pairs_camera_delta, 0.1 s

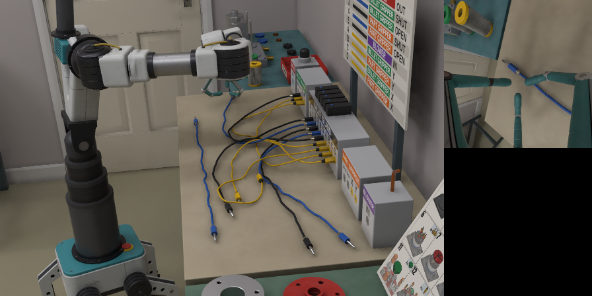R 21 -196 2294, 17 51 84, -14 86 -49, 30, tips 0 -21 167, 19 11 167, -18 11 168. Base. Camera 877, -6 -89 -45

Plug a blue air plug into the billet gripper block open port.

position x=+6 y=+0 z=+11 grip=-1 thumb thumb_x=+0 thumb_y=+1 thumb_z=+0 index index_x=+0 index_y=+0 index_z=+0 middle middle_x=+0 middle_y=+0 middle_z=+0 | base forward=+0 left=+0 turn_left=+0.0
